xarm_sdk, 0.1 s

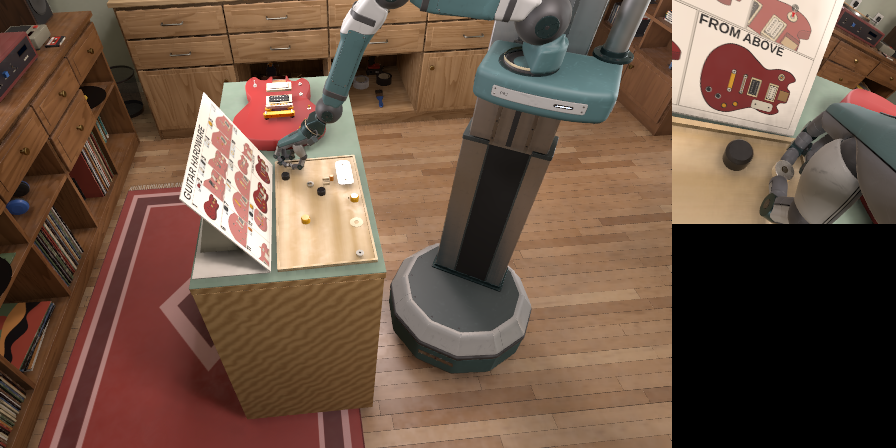R 294 -567 866, 21 2 -98, 7 -100 0, 6, tips 18 31 106, 18 60 108, 6 44 66. Base. Camera 1167 74 1728, -61 -34 -72, -46 89 -2
arm.set_servo_cartesian([294.0, -567.3, 865.5, -179.8, -12.3, 4.1])
arm.set_gripper_position(51)
arm.move_thumb(17.9, 31.4, 106.4)
arm.move_index(18.0, 60.5, 107.8)
arm.move_middle(6.5, 43.9, 65.7)
base.move(0.0, 0.0, 0.0)

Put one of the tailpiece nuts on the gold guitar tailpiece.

arm.set_servo_cartesian([283.2, -580.7, 887.4, -179.8, -12.3, 2.6])
arm.set_gripper_position(23)
arm.move_thumb(17.7, 32.4, 104.5)
arm.move_index(18.5, 56.7, 106.1)
arm.move_middle(6.5, 44.9, 64.7)
base.move(-0.3, 0.0, 0.0)
